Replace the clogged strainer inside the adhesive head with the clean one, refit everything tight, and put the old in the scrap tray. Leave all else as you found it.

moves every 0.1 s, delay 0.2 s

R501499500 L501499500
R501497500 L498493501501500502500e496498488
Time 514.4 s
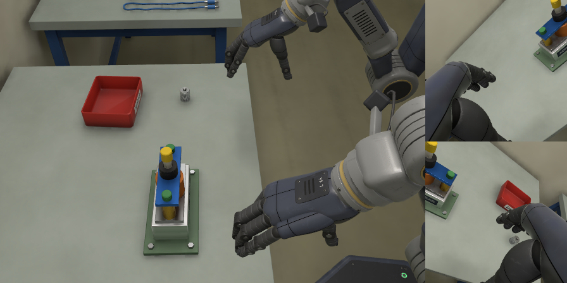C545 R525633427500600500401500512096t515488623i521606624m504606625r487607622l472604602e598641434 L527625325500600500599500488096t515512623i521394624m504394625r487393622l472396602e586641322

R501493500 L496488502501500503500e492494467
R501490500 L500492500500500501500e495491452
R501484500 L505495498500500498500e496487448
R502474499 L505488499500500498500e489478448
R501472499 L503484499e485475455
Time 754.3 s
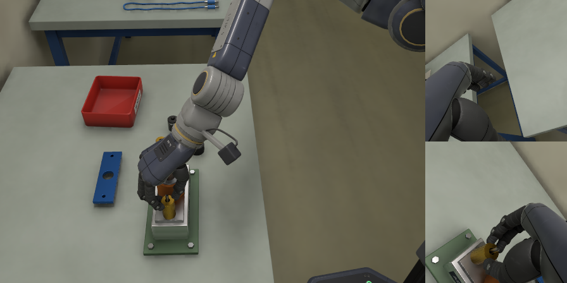C545 R480663369500600500404500471015t515530624i523562625m506559624r490543556l478542551e525571442 L531623269500600500598500518096t515512623i521394624m504394625r487393622l472396602e601628242

R500500499500554500500e481513455
R500500499500556500500
R500500499500556500500m500492496e487520456
R499500500500556500500
R499500500500556500500e494522461
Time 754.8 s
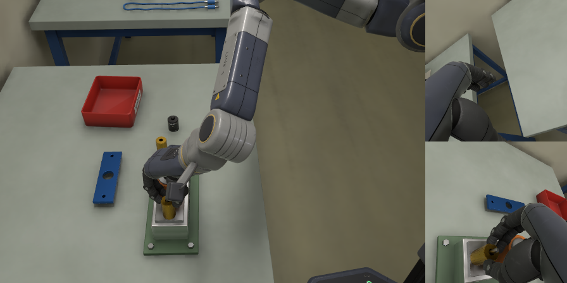C545 R480663369500600499419500558016t514529624i523561625m506558624r490543556l478542551e517578425 L532623268500600500598500518096t515512623i521394624m504394625r487393622l472396602e601629242

R499500500500556499500
R499500500500544499500t504515496i499493498m500495498
R499500501500521500500t501501500i500499500m500499500
R499500501499497500500t501498500i500501500m500501500e500497500
R499500502499476500500t502497500i500502500m500502500e500487511
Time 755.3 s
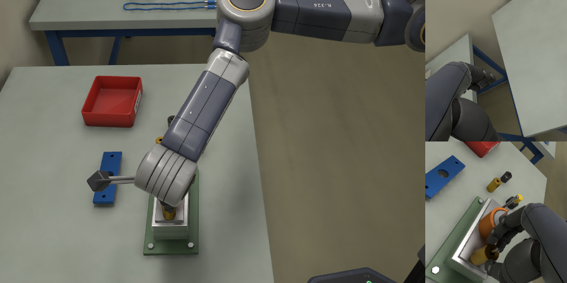C545 R480663368500600501497499600017t511529624i523562625m506560625r490543556l478542551e515589406 L531624268500600500598500518096t515512623i521394624m504394625r487393622l472396602e601628243

R500500502500464500500t502496500i500503500m500503500
R500500501500461499500
R501500501500461499500e503486525
R501499501500461500500t500501500m500501500
R502499501500461500500m500503500r500499501l500499501e506486528
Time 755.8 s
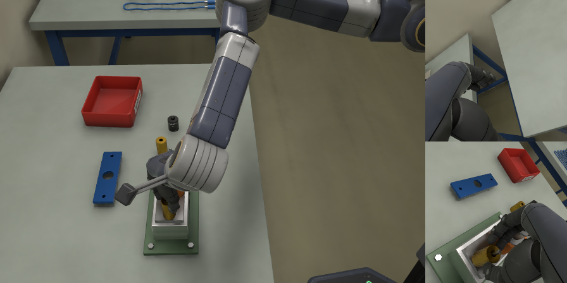C545 R479663368500600500439500579025t513525624i523565625m506563625r490543556l478542551e515582416 L531624268500600500598500518096t515512623i521394624m504394625r487393622l472396602e601629242

R502500501500461499500
R501500501500461500500t501501500i500501500r500499502e510487532
R500500501499461500500m500501500l500500502
R500499501499462500500r500500502e513491531
R501499501499462500500m500501500
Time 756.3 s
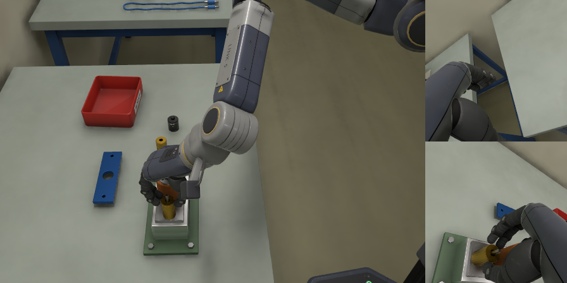C545 R479663368500600500401500515025t514526624i523566625m506566625r490542557l478541552e520575433 L531624268500600500598500518096t515512623i521394624m504394625r487393622l472396602e601629242

R501499501500461500500r500500502l501500502e513490523
R501500501500461500500
R500499500499465500500i500501500r500500502
R500499500499473499500t501500501r500500502l500500502
R499498501499478500500e503501505
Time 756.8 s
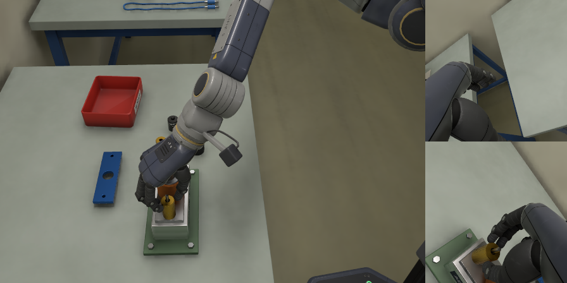C545 R480663368500600501417500445026t514526624i523566625m506567625r490542560l478541555e526569444 L531623268500600500598500518096t515512623i521394624m504394625r487393622l472396602e601629243

R499499500499480500500r500500502e503520516
R500500500500478500500r500500502l500500502e505540525
R501500501500476501500e507555526
R502499501500475500500r500500502e507558518
R501499500500471500500
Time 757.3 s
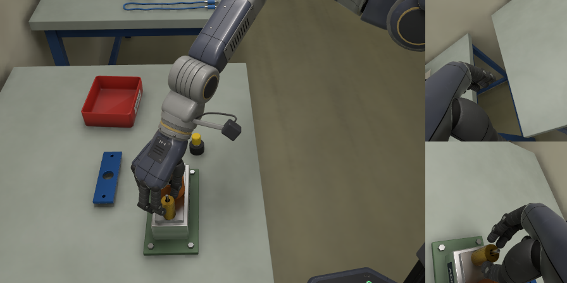C545 R479663368500600500443500418026t515526625i523567625m506567625r490542563l478541557e528576450 L531624268500600500598500518096t515512623i521394624m504394625r487393622l472396602e601629243

R501500500500465500500l501499501
R501499500500461501500r500499501
R502500499500460501500
R502500500500460500500r500499501l500499501e482508468
R502499500500460500500r500499501
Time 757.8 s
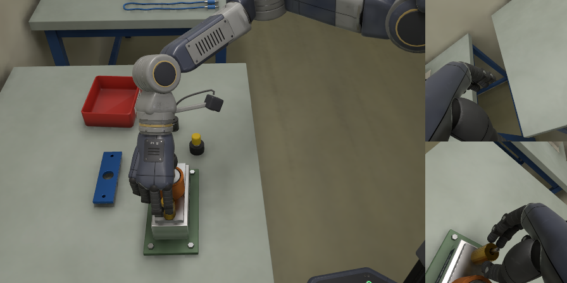C545 R480663368500600500510500401026t515526625i523567625m506567625r490541565l479540559e527602449 L531623268500600500598500518096t515512623i521394624m504394625r487393622l472396602e601629242

R501499500501461501500
R501500501501461500500e483496456
R501499501501461500500t500506500i501495500m500496500
R501499501501461501500
R502499501501470501500t500506500i500495500m500496500e491493462
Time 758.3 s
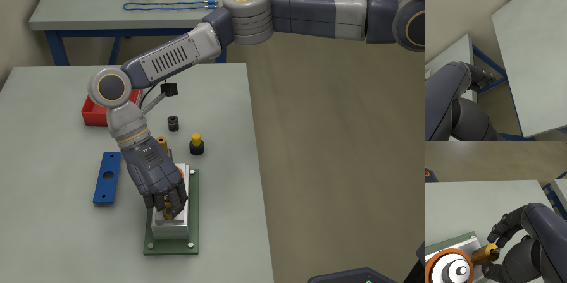C545 R480663368500600499571499429026t515526625i523567625m506567625r490540566l478539559e519602432 L531623268500600500598500518096t515512623i521394624m504394625r487393622l472396602e601628243

R502499501501487500500t500500499i500499499m500496500
Rm500496500
Rt499504499i500499500m500501500
Rt501515497i499494499m500497498r500500499l501500499
Rt502523493i498490497m500493496r500500497l501500497
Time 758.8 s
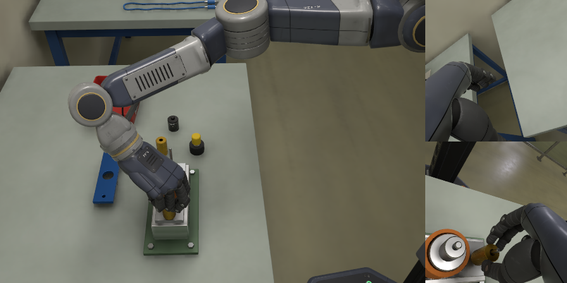C545 R480663368500600500590500457020t515527625i524563625m506562625r490540566l478539559e516600418 L531623268500600500598500518096t515512623i521394624m504394625r487393622l472396602e601629242

Rt502520494i498491497
R501500500500513500500t502524491i498488496m500490496r500500497
R501500500500536501500t502525491r500500497l501501497e509506541
R501500501500551501500t502527490i498487495m499489495
R501500501499555500500t502528489i498486495m499488495r500500497e522505558
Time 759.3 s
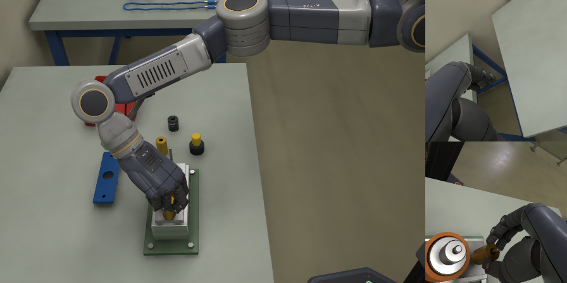C545 R480663368500600501576501435016t516531624i524562625m506562625r490540562l479539556e518601427 L531624268500600500598500518096t515512623i521394624m504394625r487393622l472396602e601629243

R501500500499554500500t503530488i497485495m499487494r500500497l500500498
R500500500499552500500t505532487m500486494l500500498e523495542
R500500500499547501500t505532486i497485494r500501497e517481531
R500500500499539501500i497484494l500501499
R500500500499532500500t505532486m499485493l500501499e502471506
